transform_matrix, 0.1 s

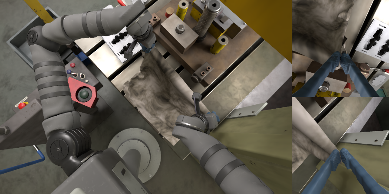R 494 -34 251, 58 -23 -78, 65 -44 62, 2. L 500 365 253, 18 -1 -98, -13 99 -4, 2. Camera 259 110 947, 13 14 -98, 74 -68 0
right matrix: 0.488 0.652 0.581 0.494 0.867 -0.442 -0.231 -0.034 0.106 0.616 -0.780 0.251; gripper: 0.002
left matrix: -0.975 -0.133 0.180 0.500 -0.138 0.990 -0.014 0.365 -0.177 -0.038 -0.984 0.253; gripper: 0.002

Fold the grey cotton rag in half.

right matrix: 0.499 0.620 0.605 0.509 0.863 -0.421 -0.280 -0.033 0.081 0.661 -0.746 0.234; gripper: 0.004
left matrix: -0.975 -0.132 0.179 0.516 -0.136 0.991 -0.006 0.365 -0.176 -0.030 -0.984 0.237; gripper: 0.001
